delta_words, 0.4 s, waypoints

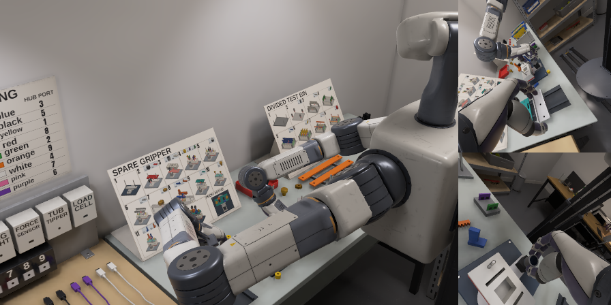R 169 973 1182, 1 100 0, 90 -1 -44, 20, tips 15 28 124, 23 63 125, 6 63 125, -10 43 56, -22 42 51. L -44 890 985, 0 100 0, -66 0 -75, 65, tips 15 -7 125, 24 -87 126, 7 -86 126, -10 -40 66, -21 -39 59. Base. Camera 1059, 0 50 87, 100 0 0

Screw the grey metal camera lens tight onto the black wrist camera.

R down 5 cw 17 tipleft 1 close 15t501518495i499491497m500491497r500499500l501499501 L right 0 close 1t500500500i500500500m500500500r500500500l500500499 B500500500
